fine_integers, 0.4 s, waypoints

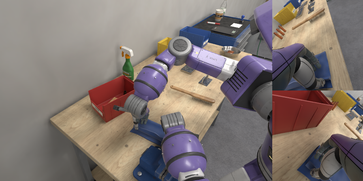R 494 -269 39, 4 8 -100, -41 -91 -9, 27, tips 15 26 125, 21 68 126, 4 68 125, -13 69 121. L 352 -159 38, 4 8 -100, 41 91 9, 28, tips 15 -26 124, 21 -68 125, 4 -68 125, -13 -69 122. Camera 563 301 698, -8 -78 -62, -99 10 0
49367,-26891,3851,-29832,6420,-380,2704,1529,2598,12452,2104,6794,12554,368,6811,12535,-1288,6860,12143,35217,-15948,3833,6495,30470,1358,2768,1468,-2554,12417,2121,-6823,12538,402,-6821,12513,-1251,-6852,12184

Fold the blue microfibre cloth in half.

50463,-25511,10269,-29014,6231,-598,4461,1535,1674,12450,2103,7723,12554,370,7573,12535,-1288,7761,12142,36233,-14574,10298,6459,30218,2669,4533,1475,-1721,12416,2120,-7648,12538,404,-7646,12513,-1249,-7672,12182
